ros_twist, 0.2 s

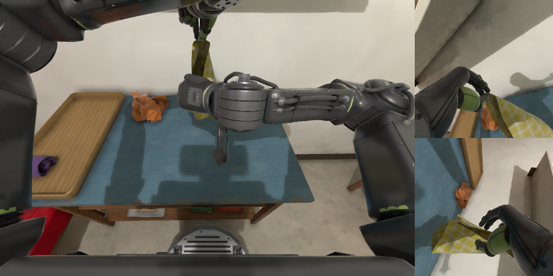R 451 19 1023, 81 -18 -55, 22 98 1, 30, tips 15 24 124, 24 69 126, 6 70 125, -10 40 66, -21 39 60. L 557 18 1142, 40 13 -91, -86 -28 -42, 0, tips 14 -45 121, 23 -57 124, 6 -54 123, -10 -43 56, -22 -42 51. Base. Head 0 51. Camera 98 0 1293, 62 0 -78, 0 -100 0

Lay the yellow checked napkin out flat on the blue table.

right_twist: {linear: {x: 0.057, y: -0.024, z: 0.053}, angular: {x: -0.12, y: -0.25, z: 0.23}}
right_gripper: {position: 0.031}
right_thumb: {thumb_x: 0.000, thumb_y: 0.000, thumb_z: 0.000}
right_index: {index_x: 0.000, index_y: 0.000, index_z: 0.000}
right_middle: {middle_x: 0.000, middle_y: 0.005, middle_z: 0.000}
right_ring: {ring_x: 0.000, ring_y: 0.000, ring_z: 0.000}
right_little: {little_x: 0.000, little_y: 0.000, little_z: 0.000}
left_twist: {linear: {x: 0.000, y: -0.002, z: 0.000}, angular: {x: 0.00, y: 0.00, z: 0.00}}
left_gripper: {position: 0.000}
left_thumb: {thumb_x: 0.000, thumb_y: 0.000, thumb_z: 0.000}
left_index: {index_x: 0.000, index_y: 0.000, index_z: 0.000}
left_middle: {middle_x: 0.000, middle_y: 0.000, middle_z: 0.000}
left_ring: {ring_x: 0.000, ring_y: 0.000, ring_z: 0.000}
left_little: {little_x: 0.000, little_y: 0.000, little_z: 0.000}
cmd_vel: {linear: {x: 0.000, y: 0.000}, angular: {z: 0.00}}
head: {pan: 0.00, tilt: 0.00}
